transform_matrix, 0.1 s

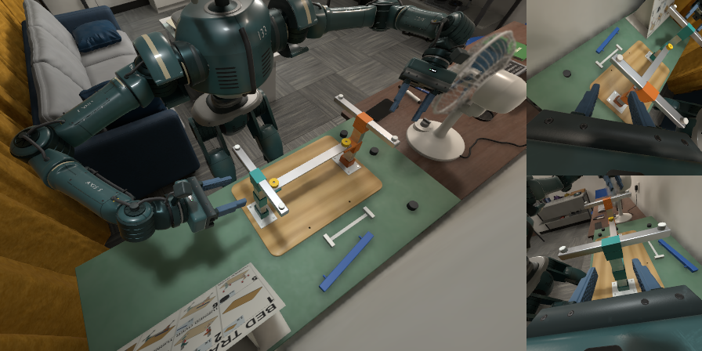R 411 -213 211, 1 93 -37, 100 -1 0, 62. L 475 281 247, 25 -66 -71, -86 -49 16, 51. Base. Camera 692 -286 697, -48 27 -83, 54 84 -4
right matrix: -0.001 1.000 0.008 0.411 0.374 -0.007 0.928 -0.213 0.928 0.004 -0.374 0.211; gripper: 0.062
left matrix: 0.448 -0.859 0.247 0.475 -0.567 -0.487 -0.664 0.281 0.691 0.158 -0.705 0.247; gripper: 0.051
base: 0.000 0.000 0.000

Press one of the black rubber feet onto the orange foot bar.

right matrix: -0.002 1.000 0.008 0.411 0.373 -0.006 0.928 -0.213 0.928 0.004 -0.373 0.211
left matrix: 0.553 -0.772 0.313 0.494 -0.542 -0.619 -0.568 0.283 0.633 0.145 -0.761 0.236
